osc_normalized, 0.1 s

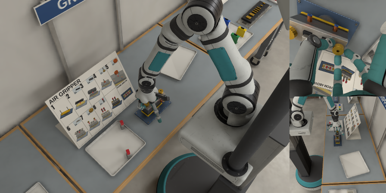R 432 88 111, 7 -10 -99, 58 81 -4, 29, tips 0 -22 147, 113 -36 129, 13 18 146, -13 19 147, -112 -36 130. Base. Camera -55 656 1217, 38 -44 -81, -74 -67 1

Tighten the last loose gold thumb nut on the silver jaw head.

[0.003, 0.007, -0.003, 0.000, 0.000, 0.000, 0.71, 0.000, 0.021, -0.001, 0.000, 0.000, 0.000, -0.014, -0.014, 0.004, 0.009, -0.012, 0.000, 0.000, 0.000, 0.000, 0.000, 0.000, 0.000]
